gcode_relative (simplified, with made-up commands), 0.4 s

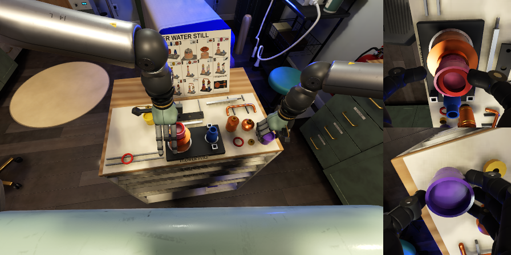R 462 -339 915, 0 0 -100, 7 100 0, 50, tips 0 -32 144, 23 30 146, 0 36 147, -23 30 146. L 433 73 1021, 0 0 -100, 100 1 0, 44, tips 0 32 129, 23 -94 136, 0 -30 131, -23 -93 136. Base. Head -1 57. Camera 125 -4 1514, 54 -1 -84, -1 -100 0

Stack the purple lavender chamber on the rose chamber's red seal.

T1 G91 G1 X0.0 Y0.4 Z0.2 A0.0 B0.0 C0.0 S34.7
T1 M100 (thumb) 0.0 2.5 -0.8
T1 M100 (index) 0.0 -3.1 -0.6
T1 M100 (middle) 0.0 -7.5 -0.8
T1 M100 (ring) 0.0 -3.4 -0.6
T2 G91 G1 X-30.2 Y83.6 Z-39.1 A0.0 B-0.1 C10.8 S53.4
T2 M100 (thumb) 0.0 2.0 3.0
T2 M100 (index) 0.0 -2.6 -3.1
T2 M100 (middle) 0.0 -2.0 3.9
T2 M100 (ring) 0.0 -4.2 -3.0
